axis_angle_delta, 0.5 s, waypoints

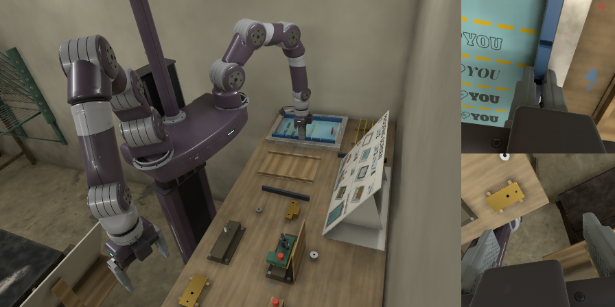R 322 -432 297, 0 0 -100, 0 -100 0, 94. L 161 511 42, 0 0 -100, 29 -96 0, 11. Base. Camera 822 -565 904, -60 55 -59, 75 65 -15

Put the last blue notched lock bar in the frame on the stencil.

right position: 0.0 0.0 0.0
left position: 0.1 -0.2 -0.3; rotation: 0.96 -0.24 0.13 0.3; gripper: 0.0
base: 0.0 0.0 0.0
